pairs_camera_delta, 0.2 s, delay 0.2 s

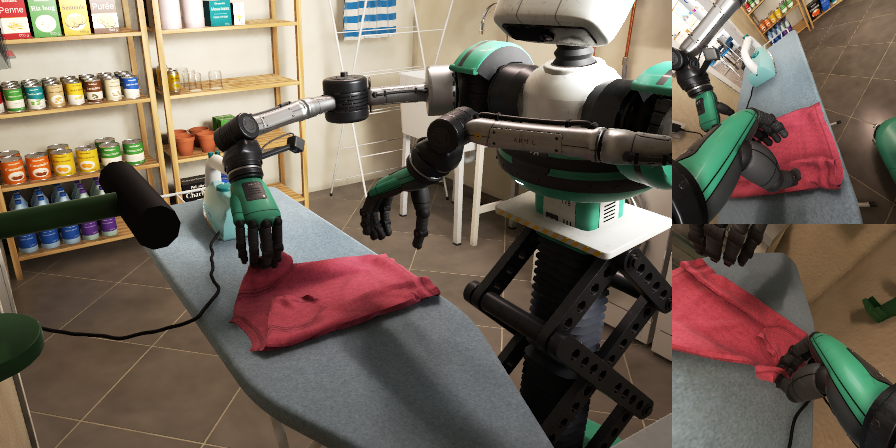R -114 59 1031, 2 92 38, 38 35 -86, 0, tips 17 42 122, 21 58 125, 4 56 125, -13 52 122, -28 54 110. L 106 18 993, 3 92 39, 70 26 -66, 51, tips 15 -14 124, 21 -80 125, 4 -80 125, -12 -81 121, -28 -83 109. Base. Camera 1388, -2 -92 -38

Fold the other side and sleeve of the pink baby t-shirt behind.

R: position x=+7 y=-2 z=-16 rotation rx=+0.0 ry=-0.7 rz=-0.3 thumb thumb_x=+1 thumb_y=+12 thumb_z=-5 index index_x=-1 index_y=-10 index_z=-4 middle middle_x=+0 middle_y=-4 middle_z=-2 ring ring_x=+0 ring_y=+0 ring_z=+0 little little_x=+0 little_y=+0 little_z=+0 | L: position x=+0 y=+0 z=+0 grip=+1 thumb thumb_x=+0 thumb_y=+0 thumb_z=+0 index index_x=+0 index_y=+0 index_z=+0 middle middle_x=+0 middle_y=+0 middle_z=+0 ring ring_x=+0 ring_y=+0 ring_z=+0 | base forward=+0 left=+0 turn_left=+0.0
